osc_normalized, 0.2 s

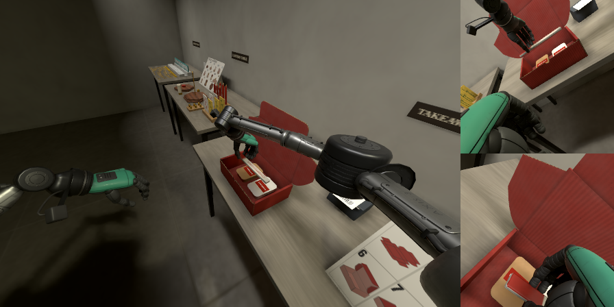R 636 -103 933, -1 7 -100, 50 -86 -7, 17, tips 15 31 124, 21 63 125, 4 64 125, -12 63 122, -28 61 109. L 438 246 943, 10 -14 -99, -56 81 -17, 21, tips 15 -29 124, 21 -65 125, 4 -65 125, -13 -65 121, -27 -67 109. Base. Head -5 35. Camera 119 -7 1366, 77 -7 -63, -9 -100 1

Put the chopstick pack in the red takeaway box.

[0.012, 0.006, -0.036, 0.007, 0.000, -0.022, 0.95, 0.000, 0.000, 0.000, 0.000, 0.000, 0.000, 0.000, 0.000, 0.000, 0.000, 0.000, 0.000, 0.000, 0.000, 0.000, 0.000, 0.000, 0.000, 0.000, 0.000, 0.000, 0.57, 0.000, 0.000, 0.000, 0.000, 0.000, 0.000, 0.000, 0.000, 0.000, 0.000, 0.000, 0.000, 0.000, 0.000, 0.000, 0.000, 0.000, 0.000, 0.000, 0.000]
